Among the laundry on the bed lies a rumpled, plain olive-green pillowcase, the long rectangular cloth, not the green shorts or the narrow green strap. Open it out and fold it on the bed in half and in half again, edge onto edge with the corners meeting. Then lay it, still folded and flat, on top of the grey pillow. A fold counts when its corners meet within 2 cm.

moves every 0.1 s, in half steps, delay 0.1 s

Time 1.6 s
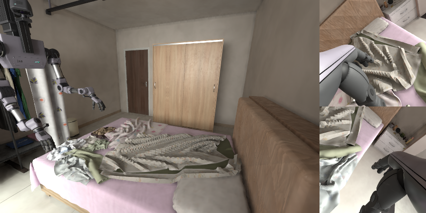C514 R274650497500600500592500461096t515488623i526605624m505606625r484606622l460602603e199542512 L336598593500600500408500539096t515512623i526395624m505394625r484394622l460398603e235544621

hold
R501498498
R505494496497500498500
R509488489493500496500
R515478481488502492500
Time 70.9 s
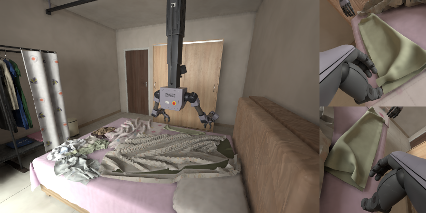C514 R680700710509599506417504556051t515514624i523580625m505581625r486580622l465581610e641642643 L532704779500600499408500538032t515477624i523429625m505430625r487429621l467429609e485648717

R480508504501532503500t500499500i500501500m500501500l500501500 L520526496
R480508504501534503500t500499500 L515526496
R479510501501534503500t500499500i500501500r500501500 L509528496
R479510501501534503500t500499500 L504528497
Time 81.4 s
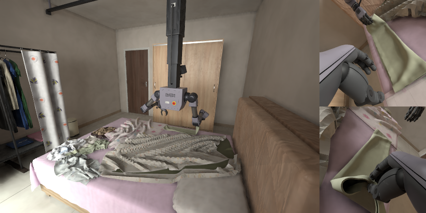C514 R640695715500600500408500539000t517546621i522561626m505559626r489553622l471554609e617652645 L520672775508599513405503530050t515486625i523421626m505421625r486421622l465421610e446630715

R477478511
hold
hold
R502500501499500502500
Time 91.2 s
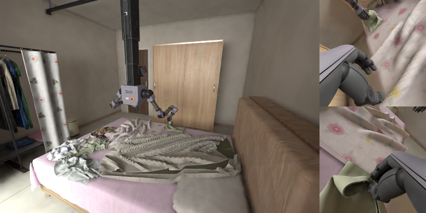C514 R540696757516598493408517535000t517546621i522560626m505559626r489552622l471553609e501648696 L391672830508599513405503530050t515486625i523421626m505421625r486421622l465421610e316631770

R467532517489498472500
R468534515489498477500t503523488
R468532515490498479500m500489495l500499500
R470532514490498479500
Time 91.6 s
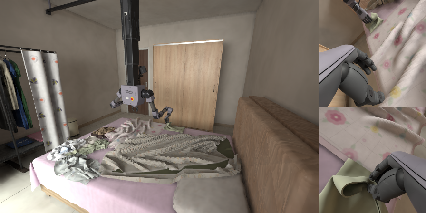C514 R534702759532594486412535533000t517545621i522560626m505558626r489552622l471553609e490651702 L391672830508599513405503530050t515486625i523421626m505421625r486421622l465421610e316631770

R473532513491498482500t503524487
R475530510493498483500r500499500
R479524507494498486500
R487516504496500491500
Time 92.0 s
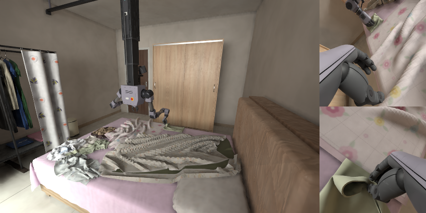C514 R529709762544588481417548529000t517545621i522559626m505558626r489551622l471552609e478652707 L391672830508599513405503530050t515486625i523421626m505421625r486421622l465421610e316631770

hold
R500500500501500498500
hold
hold
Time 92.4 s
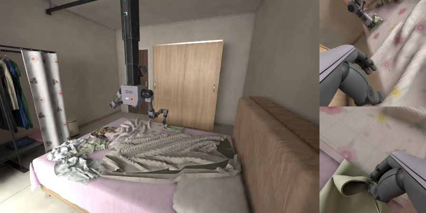C514 R527710763548585480420552528000t517545621i522559626m505558626r489551622l471552609e475652708 L391672830508599513405503530050t515486625i523421626m505421625r486421622l465421610e316631770

R499500502
hold
hold
hold
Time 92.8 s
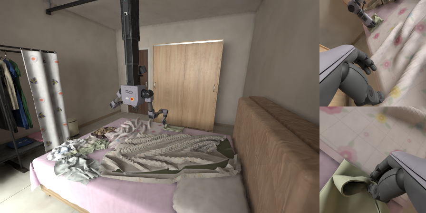C514 R527711763548585480420552528000t517545621i522559626m505558626r489551622l471552609e475652708 L391672830508599513405503530050t515486625i523421626m505421625r486421622l465421610e316631770

R503502499
R504502500t502519491i499483493m500491496r500502500l500501500
R502498501t500504498i499493496m500498498r499507500l499505500
R499494502t499493502i500497499m500500499l499507500
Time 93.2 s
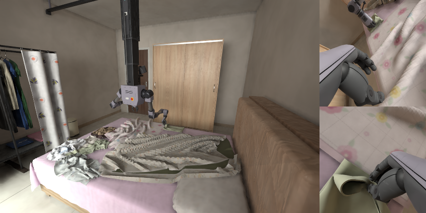C514 R528711763548585480420552528000t517545622i522559626m505558626r489551622l471552609e475652708 L391672830508599513405503530050t515486625i523421626m505421625r486421622l465421610e316631770

R497494501t498487503i500502500m500504500r499507499
R496496500i500502500m500502500r500504500l499504500
R496496500t499490501i500505500m500505500r499506500l499506500
R497496501t500498500i500501500m500501500r500502500l499503500
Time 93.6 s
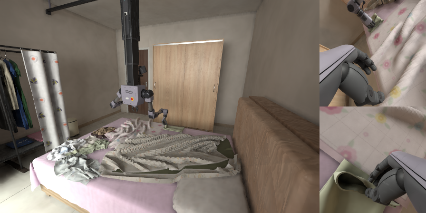C514 R527710763548585480420552528012t515534624i522560625m505561625r488560621l469559609e475652708 L391672830508599513405503530050t515486625i523421626m505421625r486421622l465421610e316630770

Rt500497500i500504500m500503500r500504500l499505500
R499494502499500502500t500495500i501506500m500506500r499506500l499506500
R494482504503502508500t500492500i501509500m500509500r499509500l498508500
R487466504509504513500t500491500i501509500m500510500r499510500l498509500
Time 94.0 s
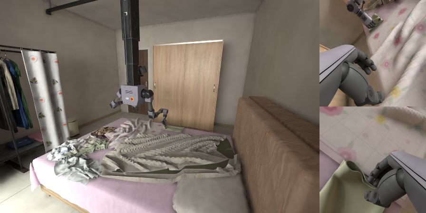C514 R527709763548585480419552528021t515529624i522565625m505565625r488565622l468566609e475652709 L391672830508599513405503530050t515486625i523421626m505421625r486421622l465421610e316631770

R485452504513506518500
R487446500514508521500t501500500i500499500m500499500r500499500l500500499
R496450498520512519500t500498500i500501500m500501500r500501500l500501500
R502456496525514517500r500501500
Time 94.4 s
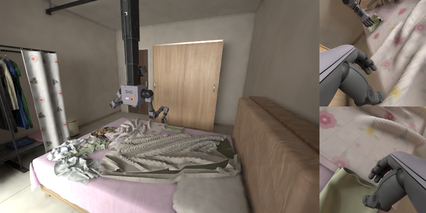C514 R523700764536592486415539535037t515521624i523573625m505573625r487574622l466574609e477653705 L391672830508599513405503530050t515486625i523421626m505421625r486421622l465421610e316630770

R504458491527514518500t500495500i500505500m500505500r500505500l499504500
R505456489527514518500t500499500i500502500m500501500r500501500l500501500
R508456488530514517500t500497500i500504500m500503500r500503500l499503500
R510458489530514517500t500499500i500501500m500501500r500501500l500502500
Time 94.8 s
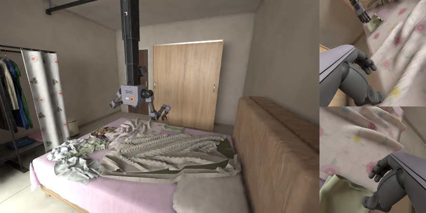C514 R523690763524597501416520550043t515518624i523576625m505576625r487576622l466576609e486654692 L391672830508599513405504530050t515486625i523421626m505421625r486421622l465421610e316630770

R508456488529514519500t500496500i500503500m500503500r500503500l499503500
R505460489525512517500
R504474493517508511500r500502500
hold
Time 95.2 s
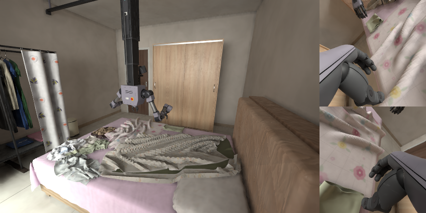C514 R524681762513597519420500560049t515515624i523578625m505579625r486579622l465579609e499650674 L391672830508599513405504530050t515486625i523421626m505421625r486421622l465421610e316630770

R499500502
hold
R501498498500502500500 L501502498500498500500
R504488493502512505500 L504508496498486499500
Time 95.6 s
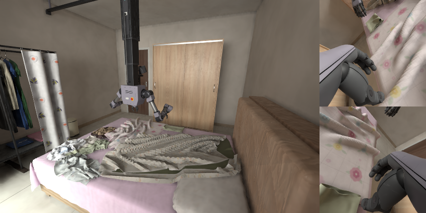C514 R524680762512597521421496561050t515514624i523579625m505579625r486579622l465580609e501649670 L391672830508599513405503530050t515486625i523421626m505421625r486421622l465421610e316631770

R504476488506524510500 L506514492496472500500m500501500
R504470484507530513500 L507518490496466500500
R504468482507532513500 L506520487496464500500
R505470485507532513500 L505518489496464500500t500499500
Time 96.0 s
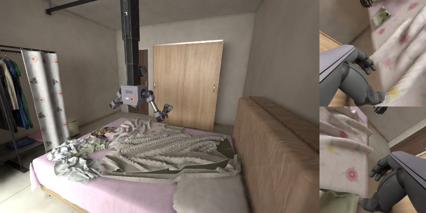C514 R525675760509597523431490572050t515514624i523579625m505579625r486579622l465580609e504645662 L391674829506599512401504514050t515486625i523421626m505421625r486421622l465421610e316632765

R504470487507530513500 L504518493496464500500i500501500r500501500
R503470486507530513500 L506518492496464500500
R504472484505530512500 L507520490494466499500t500499500
R504472484506530510500 L506520487494466499500l500501500
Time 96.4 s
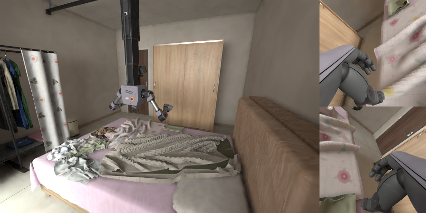C514 R525668756506596526454480586050t515514624i523579625m505579625r486579622l465580609e511635647 L393679826503600508401504483049t515485625i523422626m505421625r486422622l465421610e319638755

R503470486508532511500 L504518491495464502500i500501500l500500499
R503472486507530513500 L506518492496466503500m500501500l500501500
R503472486507530513500 L507520490496466500500
R505472485507532513500 L507520490496464500500
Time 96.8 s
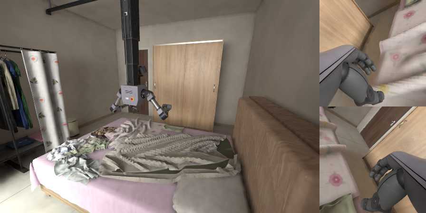C514 R526662753504596529474473593050t515514624i523579625m505579625r486579622l465580609e514628639 L393682824501600505408503461048t515485625i523422626m505422625r486422622l465421609e324644749

R505472485507532513500 L504520491495464502500t500499500r500501500
R505472485507530513500 L505520489495464502500
R503472486506528510500 L507516490496468503500
R500482491504518506500 L505510494497480501500
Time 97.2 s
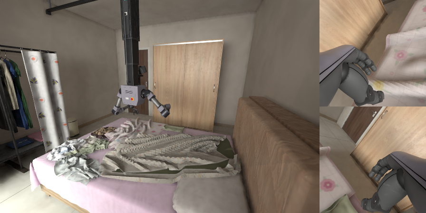C514 R527656750502594533498467594050t515514624i523579625m505579625r486579622l465580609e518617631 L395687822500600501421501438047t515484625i523423626m505422625r486422622l465422610e334650739

hold
hold
hold
hold
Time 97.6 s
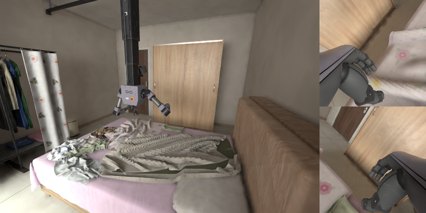C514 R527654749502594534506466594050t515514624i523579625m505579625r486579622l465580609e519613629 L395688821500600500427500432046t515484625i523423626m505422625r486422622l465422610e339652736

L501500498 B500500495
B500500487
B500500478
B500500469
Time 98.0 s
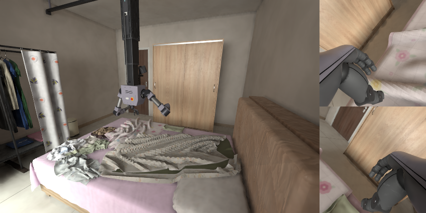C514 R528654747503594534508466594050t515514624i523579625m505579625r486579622l465580609e518613627 L397688822500600500426500433046t515484625i523423626m505422625r486422622l465422610e339651737

B500500461
B500500454
B500500446
B500500439
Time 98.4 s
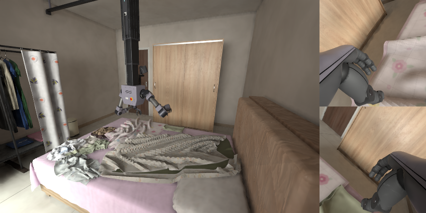C514 R533654734507594534518466592050t515514624i523579625m505579625r486579622l465580609e509613615 L411688823500600500419500442046t515484625i523423626m505422625r486422622l465422610e344652745

B500500434
B500500428
B500500423
B500500420
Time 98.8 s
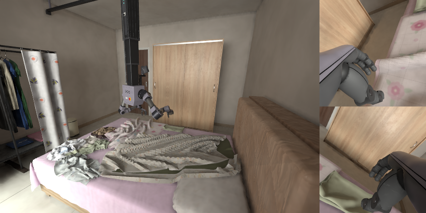C514 R537654710513594532536466587050t515514624i523579625m505579625r486579622l465580609e491613598 L435688820500600500409499459046t515484625i523423626m505422625r486422622l465422610e354652758

B500500419
B500500417
B500500418
B500500418
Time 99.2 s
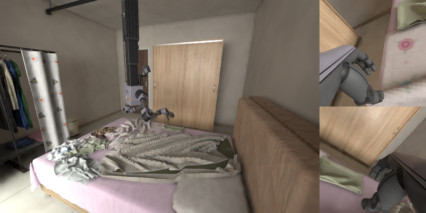C514 R536654680520594528556466576050t515514624i523579625m505579625r486579622l465580609e464613582 L463688811499600500402499482046t515484625i523423626m505422625r486422622l465422610e370652770

B500500419
B500500423
B500500429
B500500432
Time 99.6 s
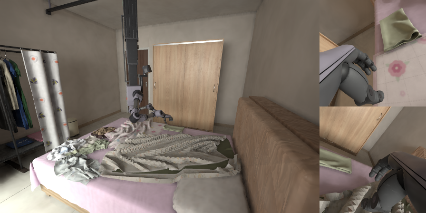C514 R526654648527594521574466558050t515514624i523579625m505579625r486579622l465580609e428613572 L491688794499600500400499508046t515484625i523423626m505422625r486422622l465422610e392652779

B500500439
B500500445
B500500452
B500500460
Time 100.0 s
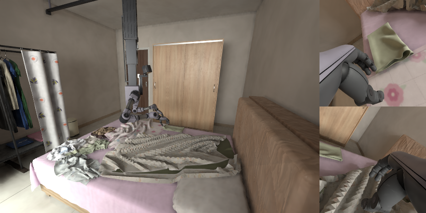C514 R515654628530594516583466544050t515514624i523579625m505579625r486579622l465580609e406613571 L506688778499600500403499526046t515484625i523423626m505422625r486422622l465422610e405652781

B500500469
B500500477
B500500486
hold
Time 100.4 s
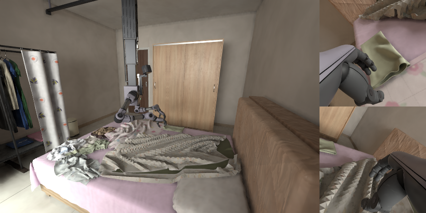C514 R508654620531594514586466537050t515514624i523579625m505579625r486579622l465580609e398613572 L512688770499600500406499534046t515484625i523423626m505422625r486422622l465422610e410652782

hold
L509518496499500498500 B500500500
L520536490r500499500
L530550483499500496500
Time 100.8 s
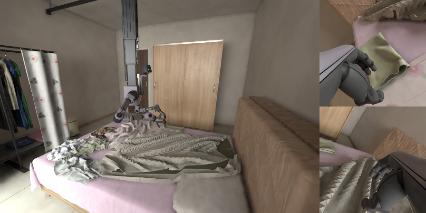C514 R508654620532594513587466537050t515514624i523579625m505579625r486579622l465580609e397613572 L513689769500600500406500535046t515484625i523423626m505422625r486422622l465422610e411652781

L534552482498500494500t500501500i500499500
L531552484498500494500
L526548488
L522548489499500496500
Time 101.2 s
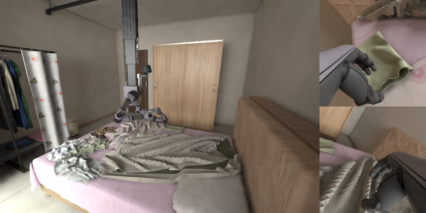C514 R508654619532594513587466536050t515514624i523579625m505579625r486579622l465580609e396613572 L520700766503600498406503535047t515484625i523422626m505422625r486422622l465422610e416655772

L519546488499500496500
L511542492
L506534495
L502532499
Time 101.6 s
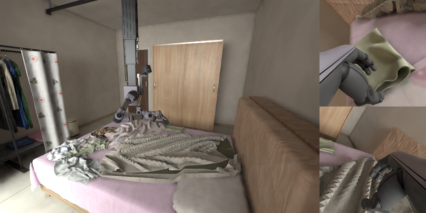C514 R508654619532594513587466536050t515514624i523579625m505579625r486579622l465580609e396613572 L524710763505600498406506535048t515485625i523422626m505422625r486422622l465422610e420656768

L498530501
L498526501
L500522500
L500514500
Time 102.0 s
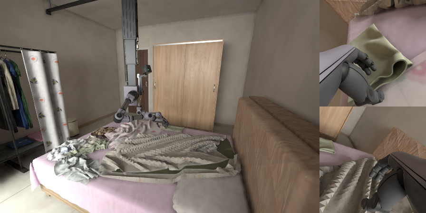C514 R508654619532594513587466536050t515514624i523579625m505579625r486579622l465580609e396613572 L524716764505600498406506535048t515485625i523422626m505422625r486422622l465422610e421656766

hold
hold
hold
L500502500
L502506499
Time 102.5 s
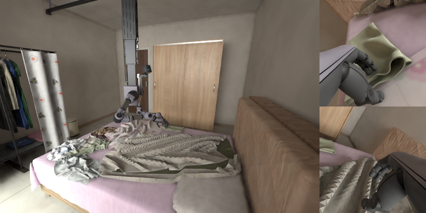C514 R508654619532594513587466536050t515514624i523579625m505579625r486579622l465580609e396613572 L524718764505600498406506535048t515485625i523422626m505422625r486422622l465422610e421656766

L502508499
L502508499
L500508500
L500500500m500499500
